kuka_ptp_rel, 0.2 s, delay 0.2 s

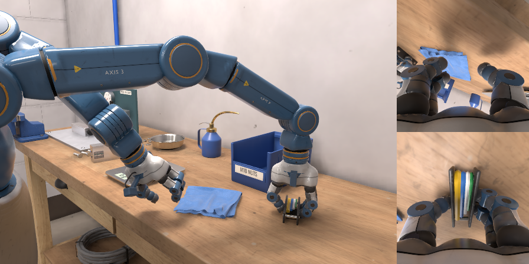R joints 60 61 -20 43 12 59 35, 272 -742 26, 0 0 -100, -28 -96 0, 30, tips 0 -27 115, 15 25 117, -15 26 117. L joints -50 86 28 80 80 -36 -146, 261 -426 59, 30 -46 -84, 33 87 -36, 47, tips 0 36 116, 15 -33 117, -15 -34 117. Torso joints 282. Camera -481 -541 385, 97 4 -23, 4 -100 0

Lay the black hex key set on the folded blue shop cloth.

R: PTP_REL {A1 -0.57, A2 -2.89, A3 -0.18, A4 3.50, A5 -0.21, A6 -0.58, A7 -0.51}
R: GRIP(14.9)
L: PTP_REL {A1 0.01, A2 -0.07, A3 -0.02, A4 0.13, A5 -0.10, A6 0.01, A7 0.15}
L: GRIP(46.4)
